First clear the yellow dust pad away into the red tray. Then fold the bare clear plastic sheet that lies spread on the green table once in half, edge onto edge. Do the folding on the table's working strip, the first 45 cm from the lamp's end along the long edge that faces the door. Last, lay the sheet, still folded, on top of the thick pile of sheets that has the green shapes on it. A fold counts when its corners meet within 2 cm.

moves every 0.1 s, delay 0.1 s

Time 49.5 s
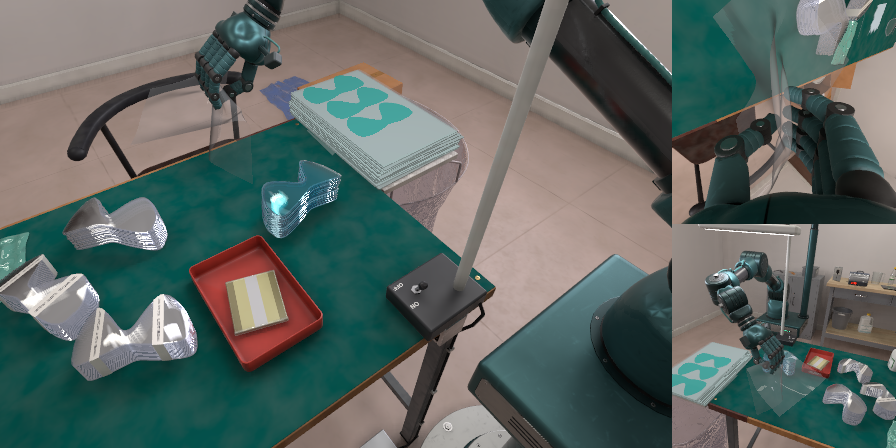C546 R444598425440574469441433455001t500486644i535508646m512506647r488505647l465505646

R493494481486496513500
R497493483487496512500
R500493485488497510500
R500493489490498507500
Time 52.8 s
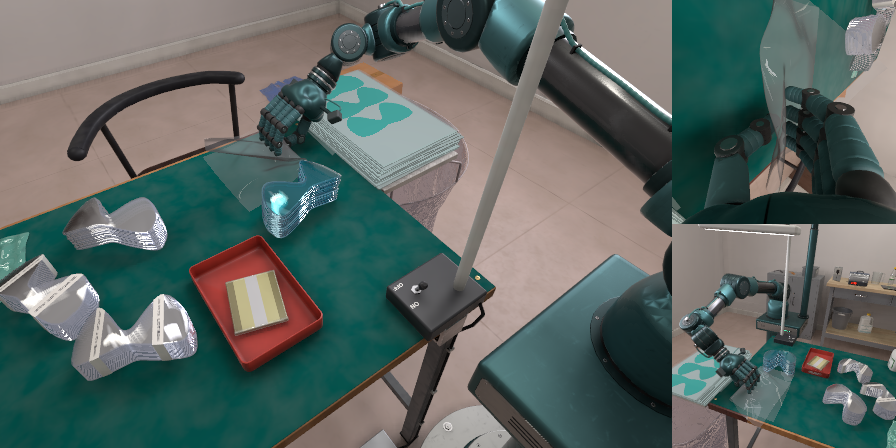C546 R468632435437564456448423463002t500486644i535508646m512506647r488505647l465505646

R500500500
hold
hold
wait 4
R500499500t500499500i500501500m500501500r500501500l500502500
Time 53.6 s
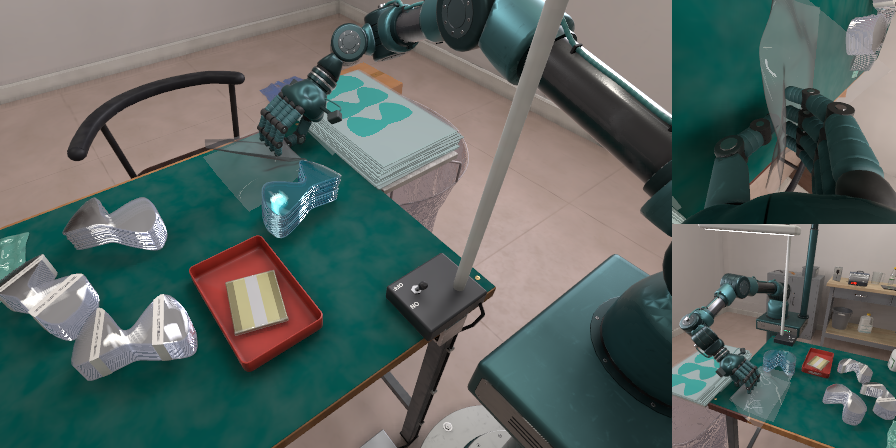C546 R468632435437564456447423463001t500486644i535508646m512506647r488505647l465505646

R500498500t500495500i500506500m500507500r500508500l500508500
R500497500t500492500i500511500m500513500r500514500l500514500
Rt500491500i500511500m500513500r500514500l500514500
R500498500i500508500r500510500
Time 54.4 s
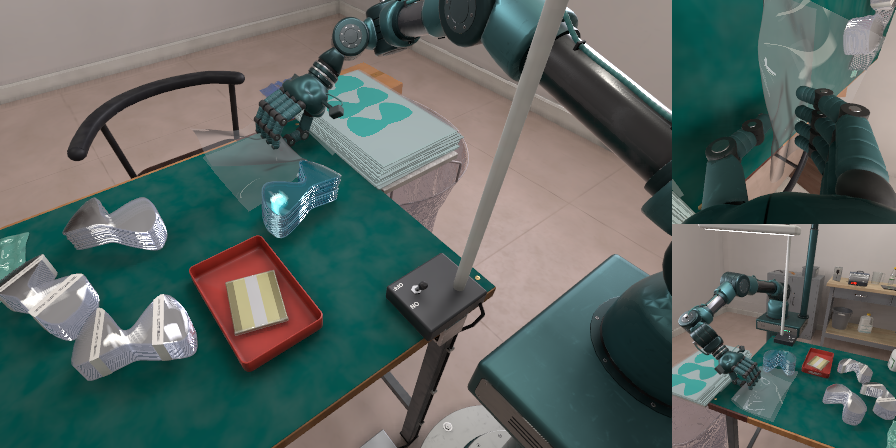C546 R469628436438565456447424462026t500477644i535521646m512521647r488521646l465521646

R514483510502500496500
R513479508503500495500
R513478507504500495500
R511478506504500495500
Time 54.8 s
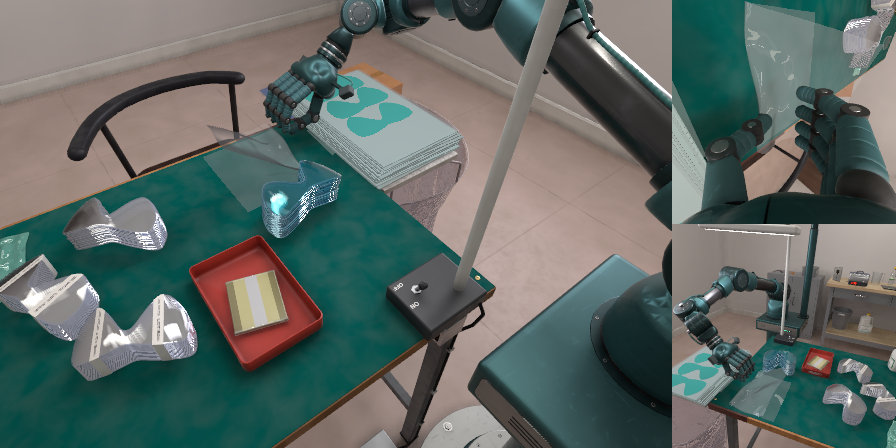C546 R475621440441570459443428460027t500476644i535521646m512521647r488521647l465521646

R508483505503500495500
R505491502
R501497500
R500499500
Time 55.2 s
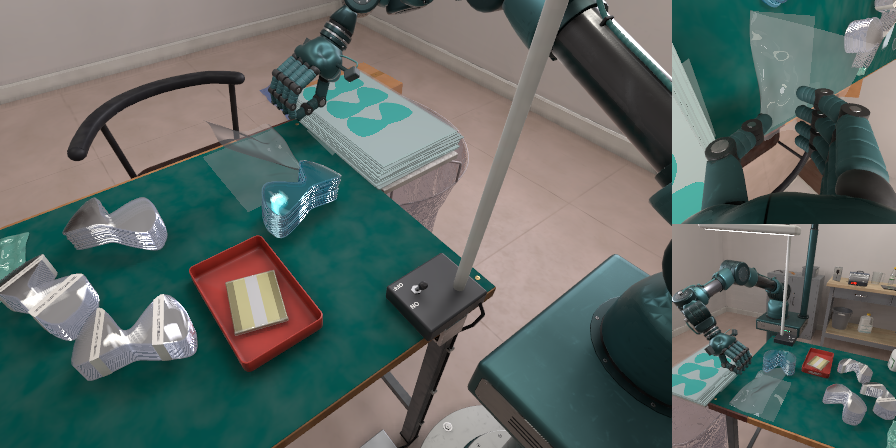C546 R478615441445574461439433458027t500476644i535521646m512521647r488521647l465521646

hold
hold
hold
hold
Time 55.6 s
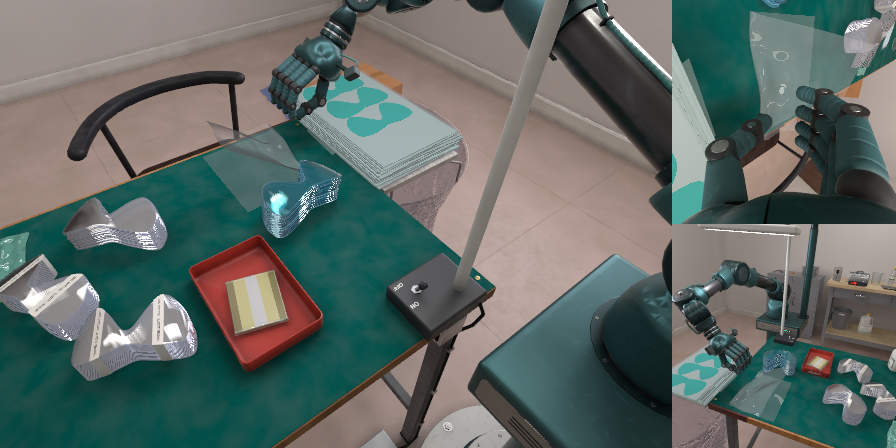C546 R478615441445574461439433458027t500476644i535521646m512521647r488521647l465521646

hold
hold
hold
hold
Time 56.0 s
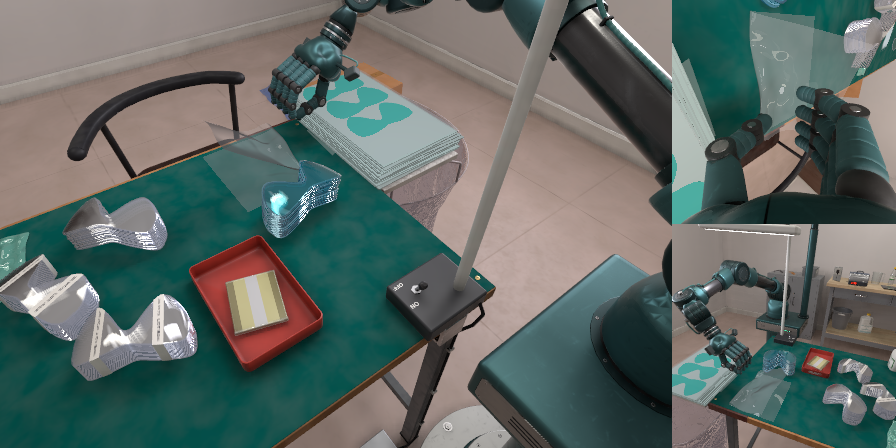C546 R478615441445574461439433458027t500476644i535521646m512521647r488521647l465521646

hold
R500500500500501499500t500499500i500501500m500501500r500501500
R497498501497507496500t500496500i500505500m500505500r500505500l500504500
R494495502494515492500t500492500i500508500m500508500r500508500l500508500
R493493502490523487500t500490500i500510500m500511500r500510500l500510500
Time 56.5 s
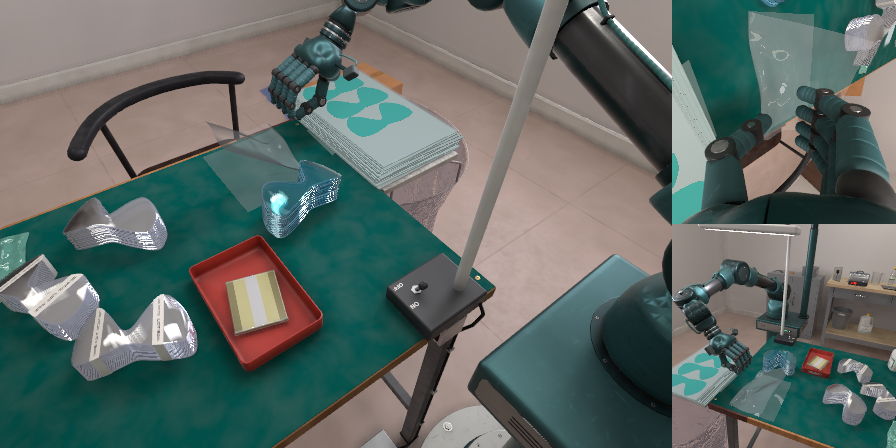C546 R477615442445575462436434461029t500476644i535522646m512522647r488522647l465522646

R492491502488529484500t500488500i500511500m500511500r500511500l500511500
R492490501487533483500t500487500i500512500m500512500r500511500l500512500
R493490501487534483500r500509500
R495492500488534485500
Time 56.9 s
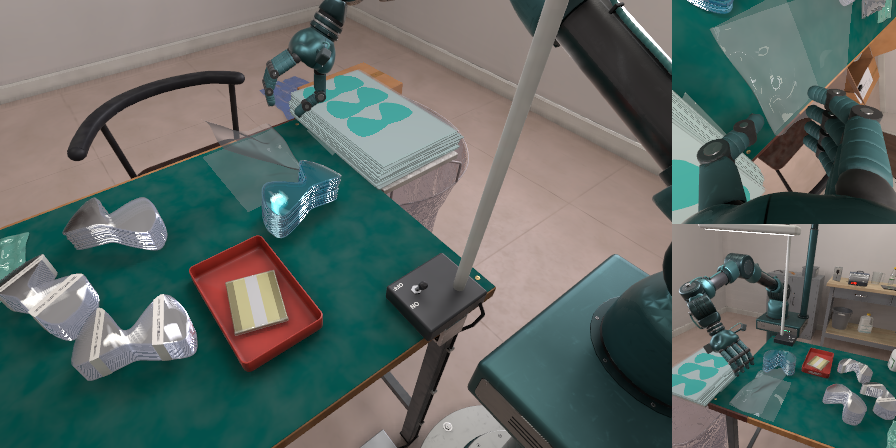C546 R474611443448580471416446502052t500465644i535535647m512535647r488535647l465535646

R495493499488534485500
R497494499488535486500r500501500
R498497498489535486500
R499498496489535487500
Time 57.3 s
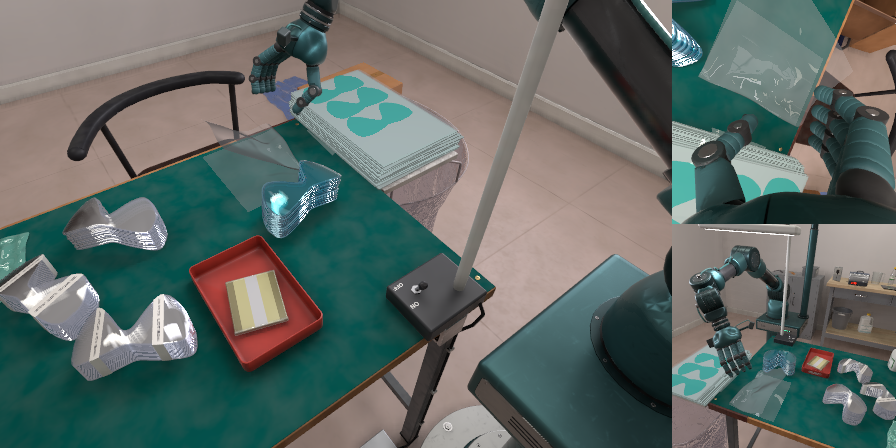C546 R473609443454587479420470553063t500459644i535540647m512540647r488540647l465540646

R499502494489535487500
R501505494490536487500
R502507493491536487500
R504509492491537488500
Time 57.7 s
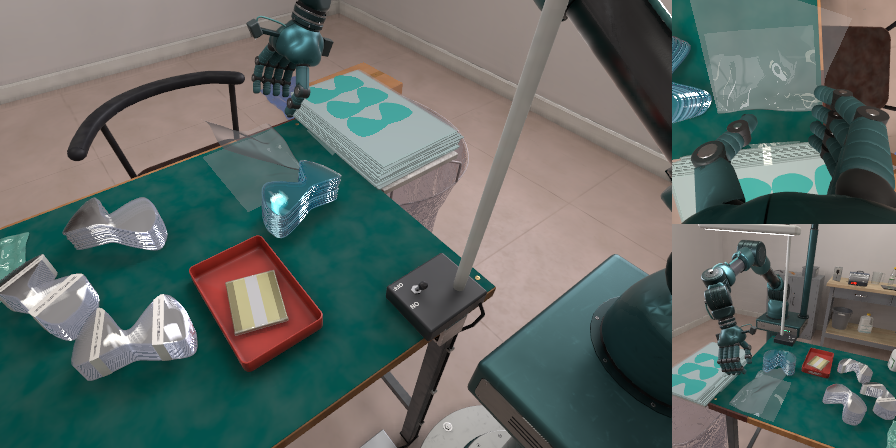C546 R473609441463592487455495589063t500458644i535540647m512540647r488540647l465540646

R504511490492537488500
R505513490493537488500
R505514489493537488500
R507516488494538488500
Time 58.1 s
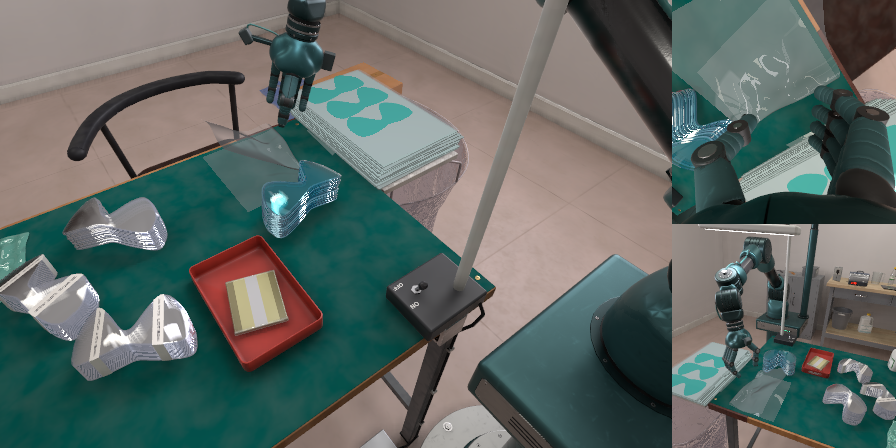C546 R475614437474596492508510599063t500458644i535540647m512540647r488540647l465540646

R508516487495538487500
R510515487497536488500
R510514488498534489500
R508511490499527491500
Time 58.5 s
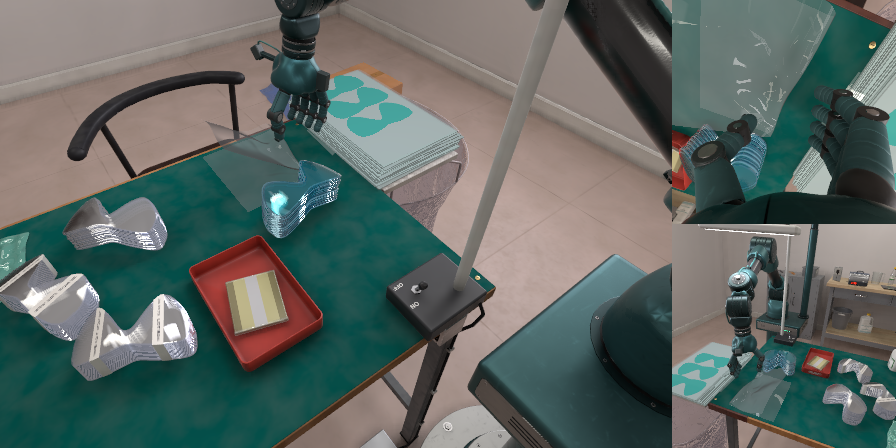C546 R479621432487599495560511579063t500458644i535540647m512540647r488540647l465540646

R506508493500519493500
R503504496500510497500
R501501498500503499500
hold
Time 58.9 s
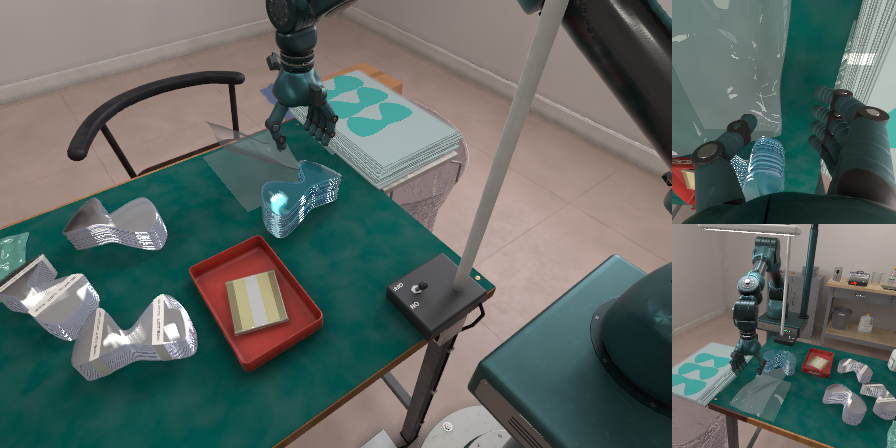C546 R481624429495600497582506557063t500458644i535540647m512540647r488540647l465540646

hold
R497507498
R494515495500500499500
R493519493501500499500
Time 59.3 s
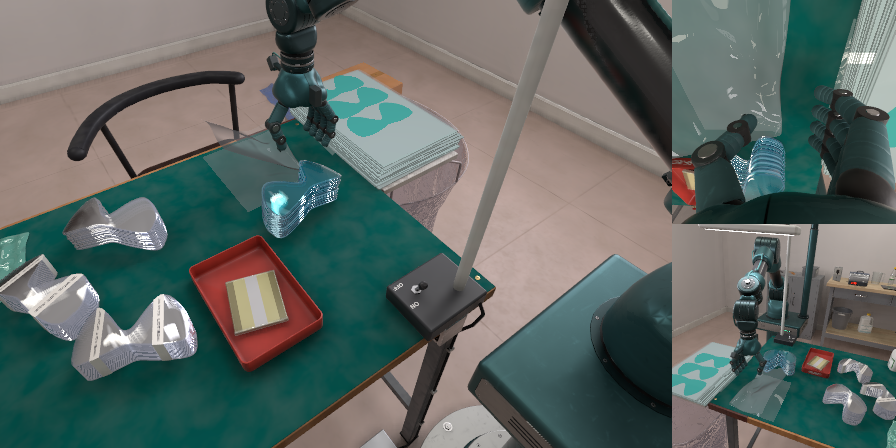C546 R481625428496600497582505557063t500458644i535540647m512540647r488540647l465540646

R494518494501500499500
R497516496501500499500
R498515498
R499512499
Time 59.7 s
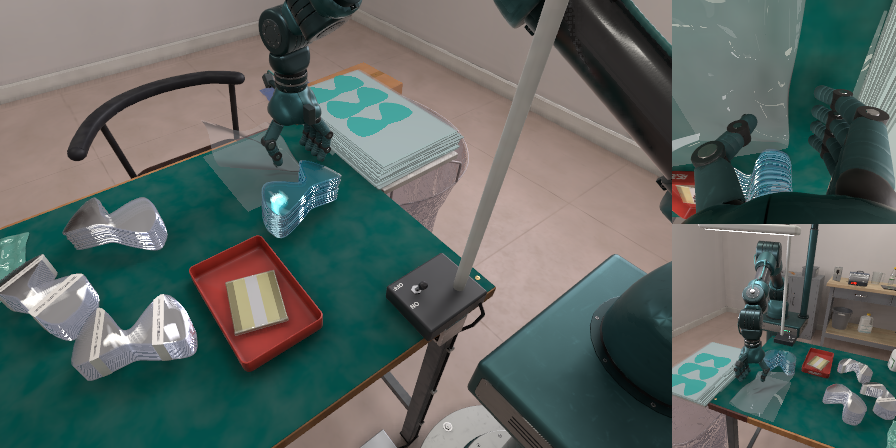C546 R479633426498600498582503557063t500458644i535540647m512540647r488540647l465540646

R499511499
hold
hold
R500503500t500499500
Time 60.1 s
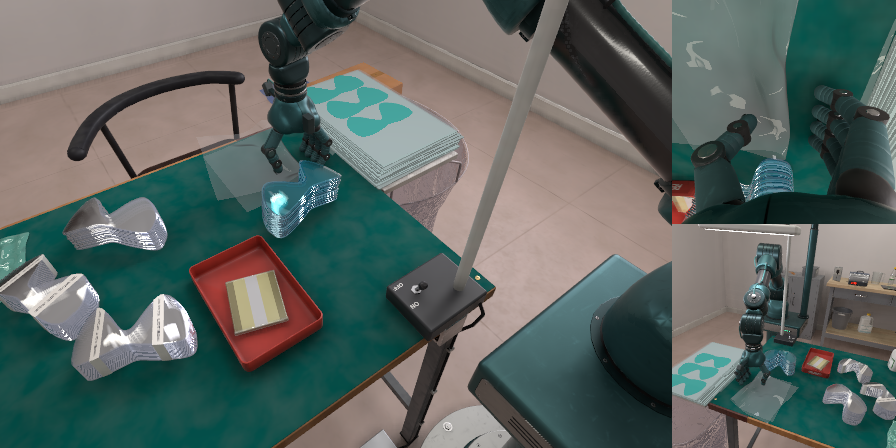C546 R478636426498600498582503557064t500458644i535540646m512540647r488540647l465540646

hold
hold
hold
hold
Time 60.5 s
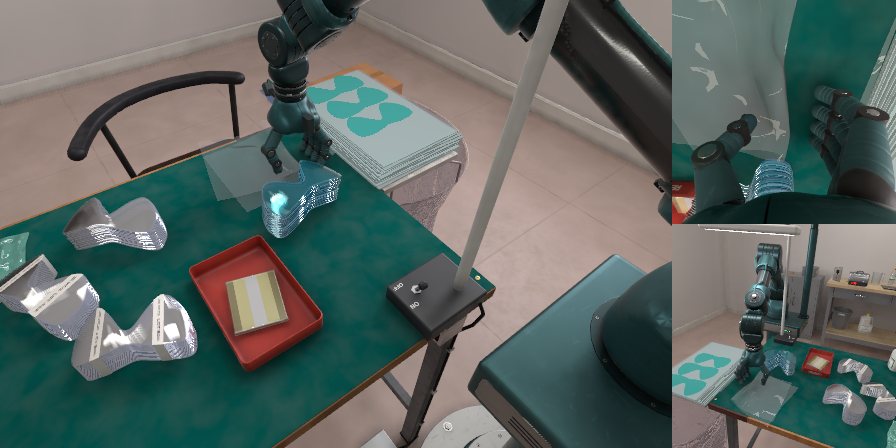C546 R478636426498600499582502557064t500458644i535540646m512540647r488540646l465540646

hold
hold
hold
Rt500499501
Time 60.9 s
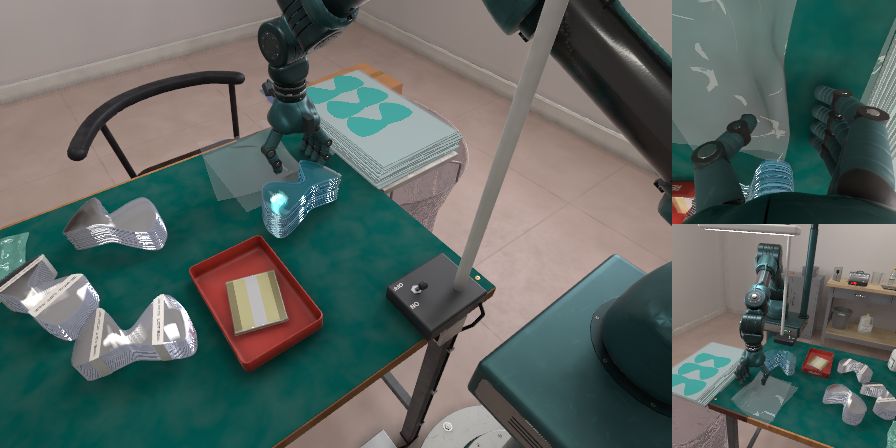C546 R478636426498600499582502557064t500458644i535540646m512540647r488540646l465540646

hold
R501503500t500504500i500496500m500496500r500496500l500496500
R503503500t500508500i500493500m500493500r500493500l500493500
R504503500t500511499i500490500m500490500r500489500l500490500
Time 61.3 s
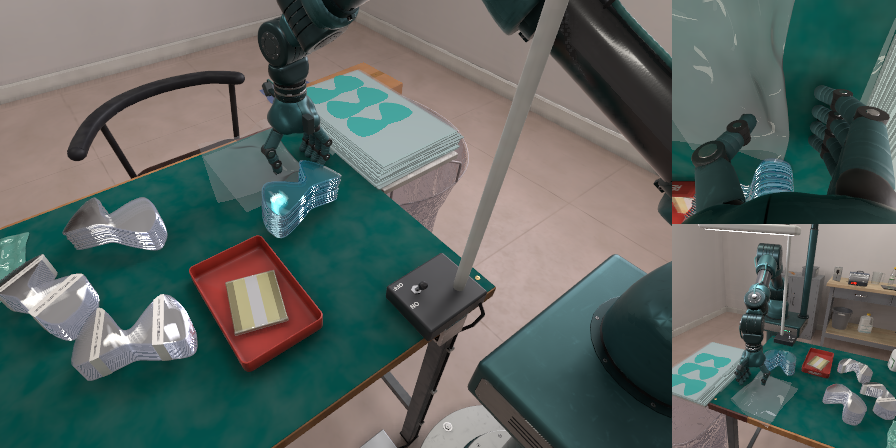C546 R478636426498600499582502557064t500458645i535539646m512540647r488540646l465539646

R504503500t500512500i500488500m500488500r500488500l500488500
R504503499t500512500i500488500m500488500r500488500l500488500
R504503499t500512500i500488500m500488500r500488500l500489500
R504503499t500507500i500495500m500489500r500488500l500496500
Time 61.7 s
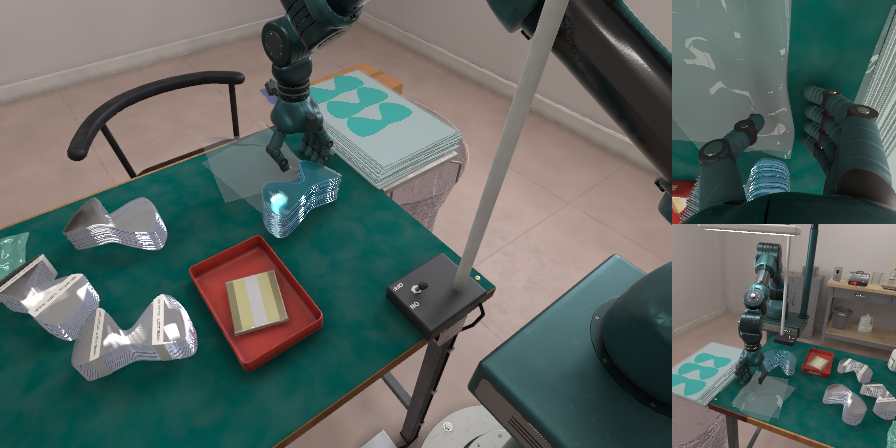C546 R480636426498600499582502557044t500469644i535527647m512530647r488531647l465527646

R505503500t500505500i500495500m500495500r500495500l500495500
R505503499t500505500m500495500r500494500
R505503499r500494500
R505503499
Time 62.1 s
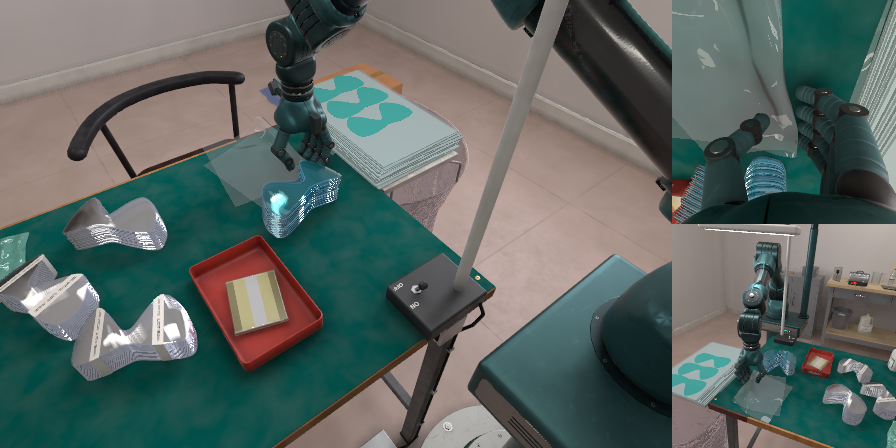C546 R481636427498600499582503558031t500474645i535520647m512521647r488524647l465520646

R505503500t500512496i500496499m500496499r500496499l500496499
R505503500t500520492i500492498m500493498r500494498l500493498
R506502500i500492498r500494498l500493498
R505502500t500512496i500496499m500496499r500496499l500496499
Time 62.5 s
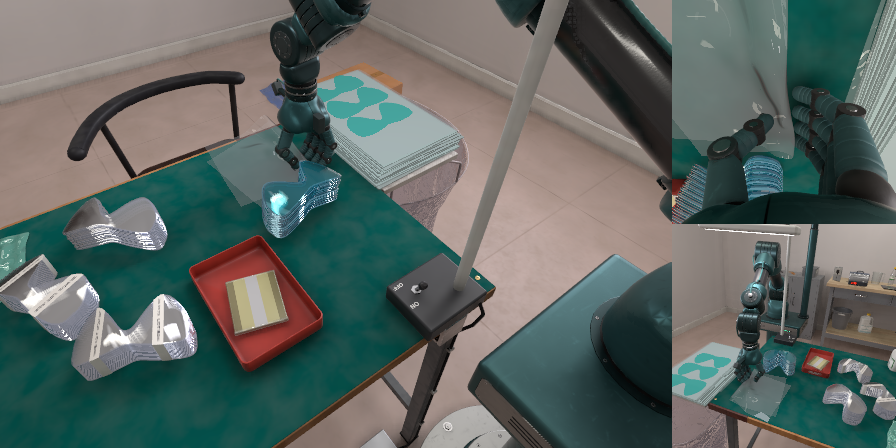C546 R483636427497600498582503558019t500480643i535516646m512516646r488519646l465516646

R503501500t500504499i500499500m500498500r500499500l500499500
Rt500498502m500500501r500501501l500501501
Rt500496502i500501501
Rt500496502m500501501l500501501
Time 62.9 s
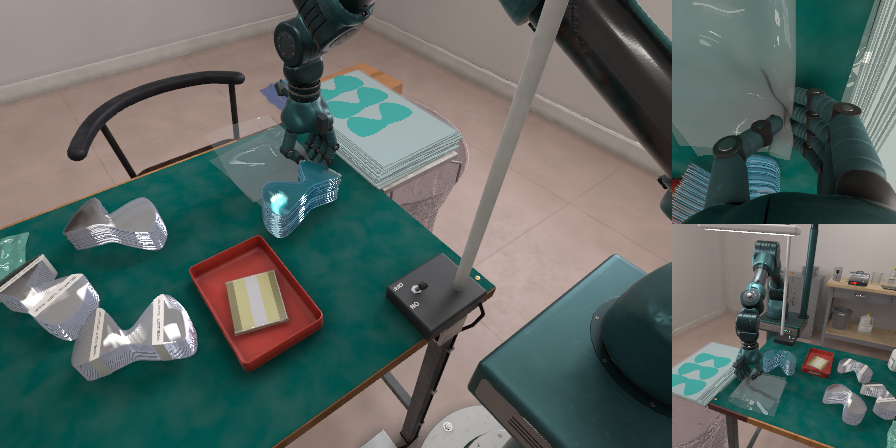C546 R484637427497600498582503557008t500489641i535512645m512513645r488516645l465513645

Rt500496502r500501501
Rt500496502i500501501r500502501l500501501
R501501500t500501500i500499500m500500501r500500501l500499500
R502502500t500510496i500496499m500496499r500496499l500496499
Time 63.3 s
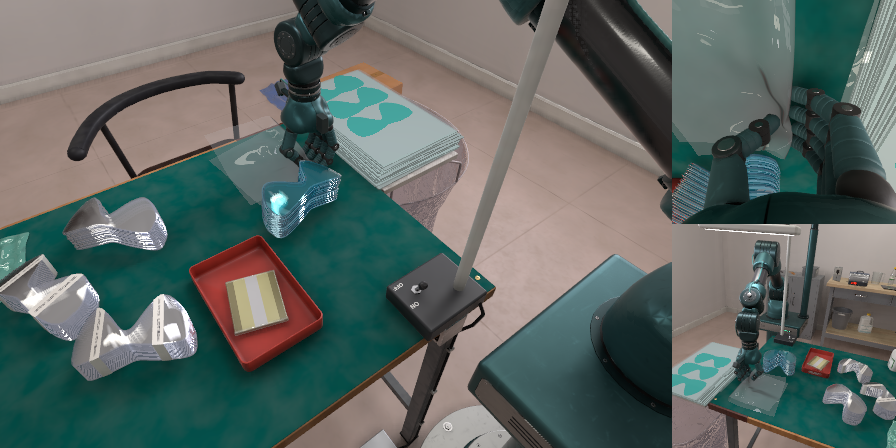C546 R484637427497600498582503557011t500485643i535512646m512513646r488516645l465513646

R503502501t500519491i500492497m500492497r500492498l500492497
R503501501t500520490i500492497m500492497r500492497l500492497
R503501501i500493498m500492498r500493498l500494498
Rr500494498l500496499
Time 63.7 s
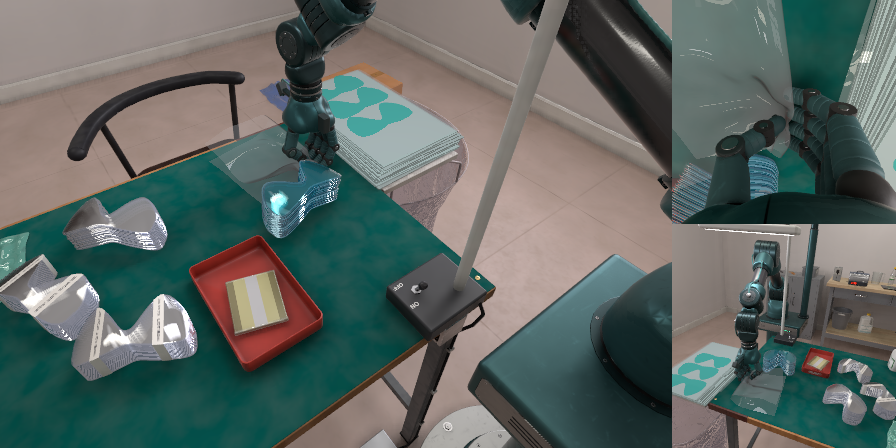C546 R485637427497600498582503557000t500493640i535507644m512511645r488512645l465507644

R501501501i500496499m500491497r500493498
Rt500513493l500497499
hold
hold
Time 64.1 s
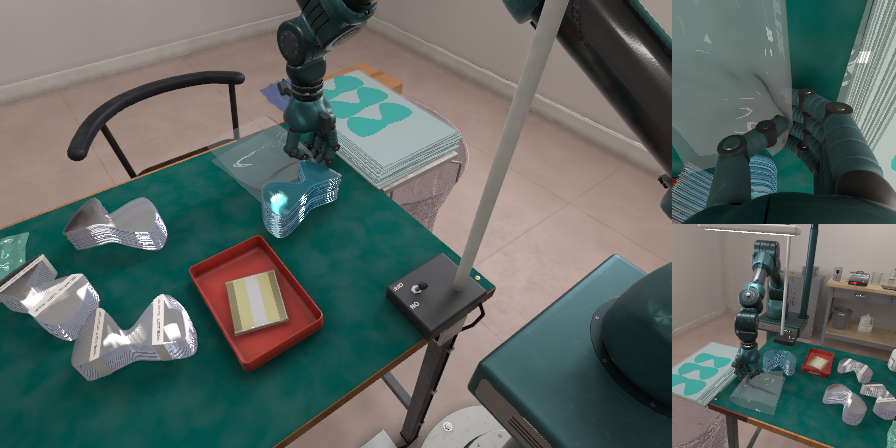C546 R486637427497600498582503557000t500495639i535503643m512510645r488512645l465505643

hold
Rm500491497
Rl500497500
Rt500513494r500493498
R500500500t500507497i500502501m500495498r500496499l500502501
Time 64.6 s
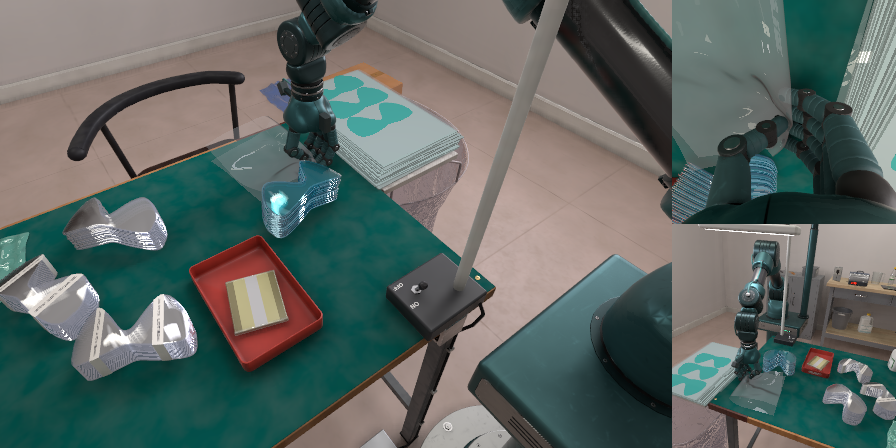C546 R486637427497600498582503557000t500495639i535503643m512510646r488512645l465504643

R500498500t500492502i500513503m500506500r500505501l500512502
R500497501t500479504i500521503m500514500r500512501l500517502
R501497501t500476505i500520502m500515501r500514501l500517502
R502497501i500513501r500510501l500513501
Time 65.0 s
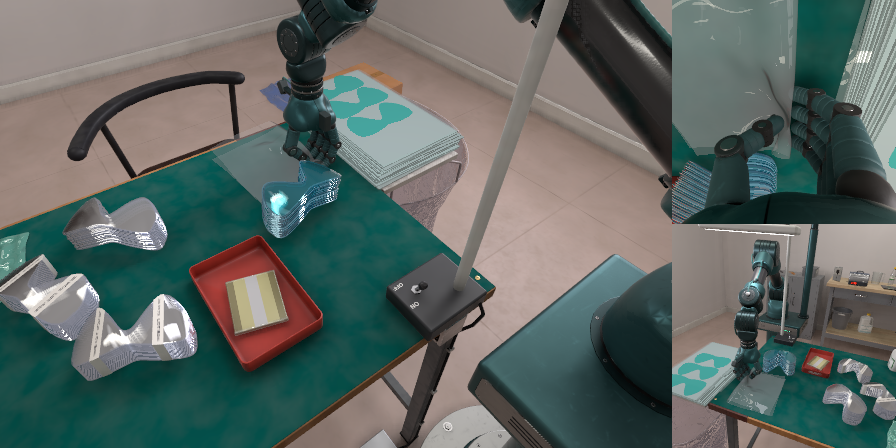C546 R486636427497600498582503557014t500487642i535517646m512518646r488519646l465516646

R502496502t500488502
R503489504t500494501
R503481505499500502500
R499476510498500503500
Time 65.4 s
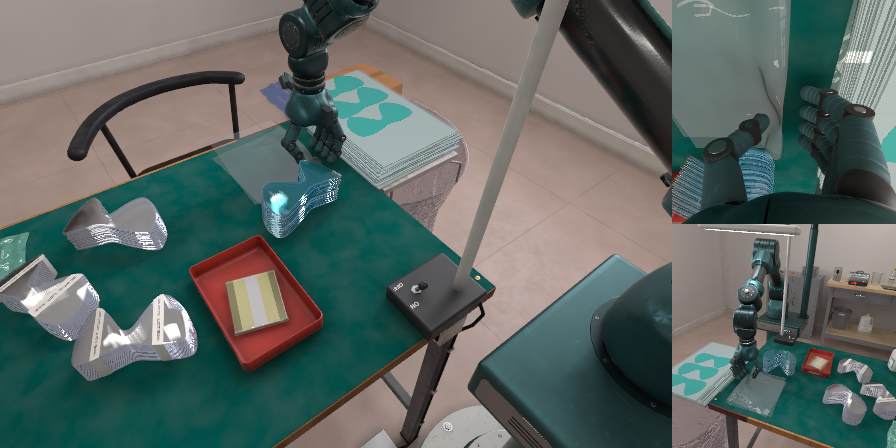C546 R487632429497600498582503557035t500473644i535526646m512526647r488526647l465526646

R494476515497500503500
R487480522497500503500
R483485527498500503500
R482490525498500502500
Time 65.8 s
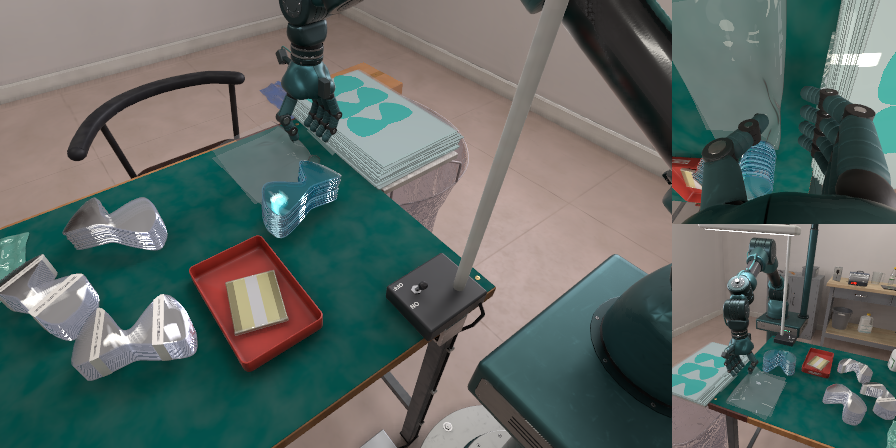C546 R483623436493600494582509557036t500472644i535526647m512526647r488526647l465526646

R485492521499500502500
R491495512
R497498505500500501500
R499500501
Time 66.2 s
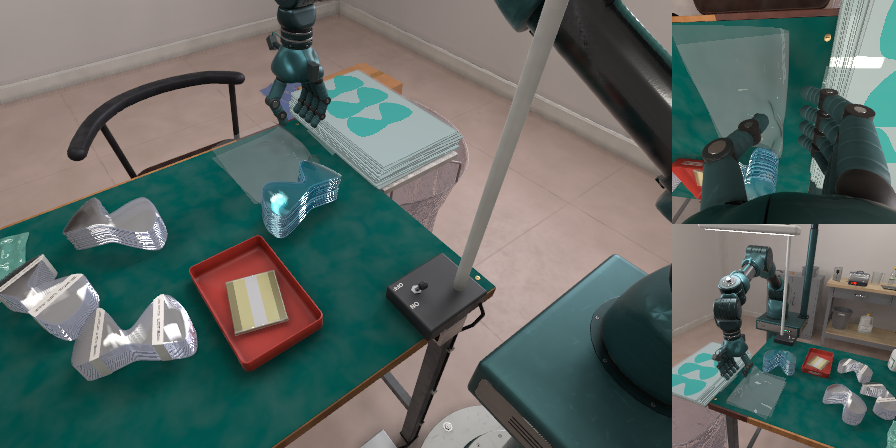C546 R478620443491599493581511557036t500472644i535526647m512526647r488526647l465526646

hold
hold
hold
R501501490
R501502479499500501500
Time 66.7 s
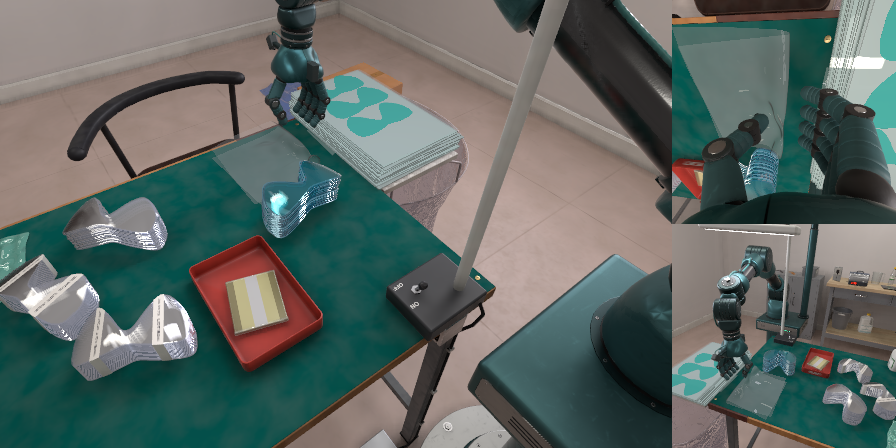C546 R478620443490599493581512557036t500472644i535526647m512526647r488526647l465526646

R501502469
R502503466
R503506466
R504510471
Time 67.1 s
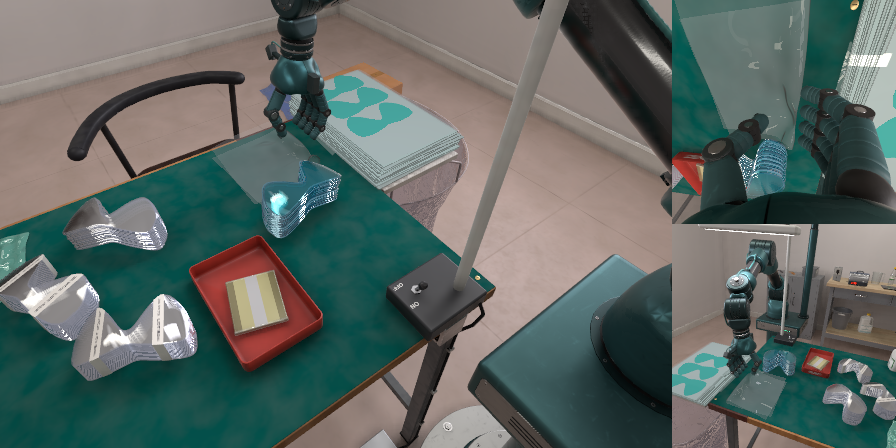C546 R478621432489599492581513557036t500472644i535526647m512526647r488526647l465526646

R505514480499500501500
R505518491
R506518499500500500500
R506515503
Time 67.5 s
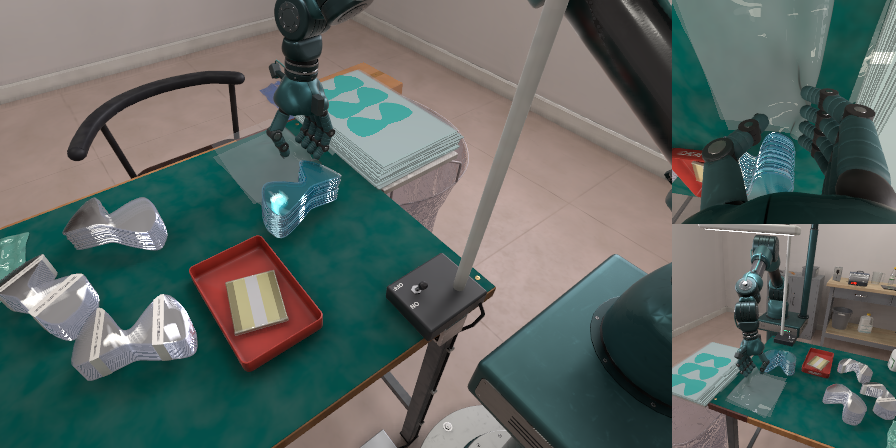C546 R480627423488599492581514557036t500472644i535526647m512526647r488526647l465526646

R506513504
R506513504
R504512503
R502510502
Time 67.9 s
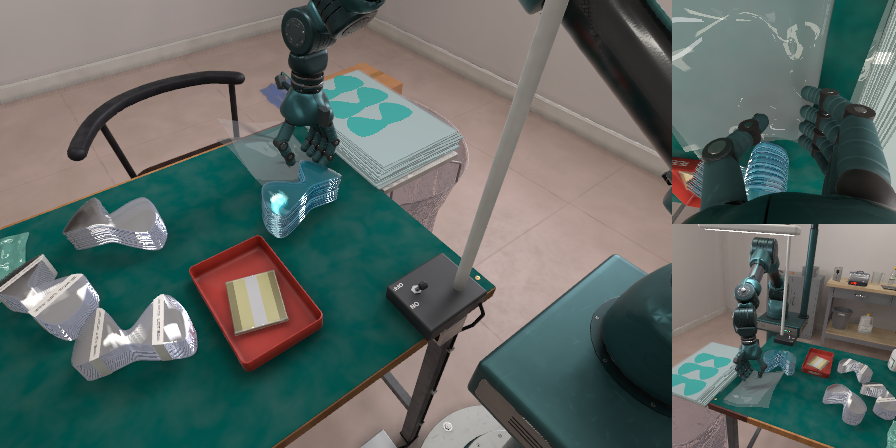C546 R483633424489599492581514557036t500472644i535526646m512526647r488526647l465526646

R501507501l500501501
hold
hold
Rl500502501
